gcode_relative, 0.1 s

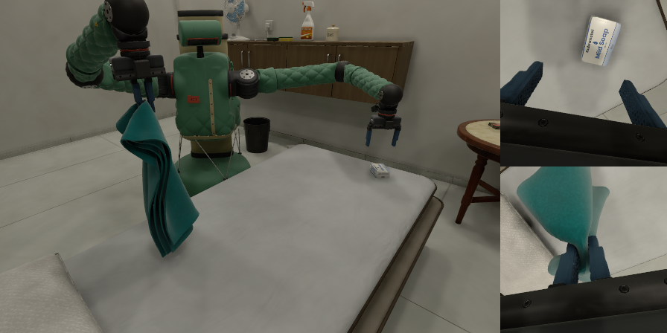R 953 -29 448, 0 2 -100, -50 86 1, 14. L 534 811 163, 0 0 -100, 9 100 0, 100. Camera 1639 200 614, -90 3 -44, 4 100 -2

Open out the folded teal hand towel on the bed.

T1 G91 G1 X-0.2 Y-0.3 Z0.4 A-0.2 B0.2 C2.1 S8.6
